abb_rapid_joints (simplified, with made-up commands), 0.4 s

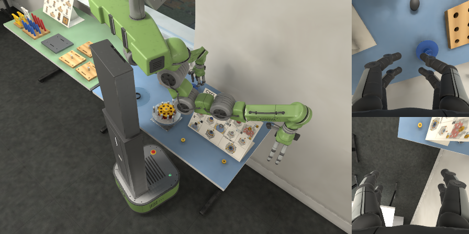R joints 57 27 64 25 114 155 27, 374 -649 428, 0 0 -100, 87 49 0, 126, tips 18 -74 147, 18 74 147, -18 74 147, -18 -74 147. L joints -10 3 35 56 142 115 55, 524 114 150, 0 0 -100, 12 99 0, 39, tips 19 28 146, 18 -27 147, -18 -27 147, -18 27 147. Torso joints 840. Base. Camera -418 -903 1462, 38 50 -78, 82 -57 4
T_ROB_R: MoveAbsJ [57.1,26.5,63.9,25.1,114.0,154.9,27.4], v10, fine, tool0;
T_ROB_R: g_MoveTo 126.1;
T_ROB_R: Set_thumb [18.4,-73.8,146.7];
T_ROB_R: Set_index [18.4,73.7,146.7];
T_ROB_R: Set_middle [-18.4,73.7,146.7];
T_ROB_R: Set_ring [-18.4,-73.7,146.7];
T_ROB_L: MoveAbsJ [-10.3,3.1,34.6,56.3,142.3,114.8,55.1], v10, fine, tool0;
T_ROB_L: g_MoveTo 38.5;
T_ROB_L: Set_thumb [18.7,27.5,146.4];
T_ROB_L: Set_index [18.4,-27.0,146.9];
T_ROB_L: Set_middle [-18.4,-27.0,146.7];
T_ROB_L: Set_ring [-18.4,27.4,146.9];
Set_torso [840.4];
Set_base [0.0,0.0,0.0];

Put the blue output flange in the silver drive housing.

T_ROB_R: MoveAbsJ [57.1,26.5,63.9,25.2,113.9,154.9,27.5], v20, fine, tool0;
T_ROB_L: MoveAbsJ [-8.2,4.5,33.6,55.0,143.0,113.6,53.6], v40, fine, tool0;
T_ROB_L: g_MoveTo 39.4;
T_ROB_L: Set_thumb [18.9,27.0,147.2];
T_ROB_L: Set_index [18.4,-28.0,146.9];
T_ROB_L: Set_middle [-18.4,-28.0,146.7];
T_ROB_L: Set_ring [-18.4,28.4,146.9];
Set_base [-0.2,0.0,0.0];
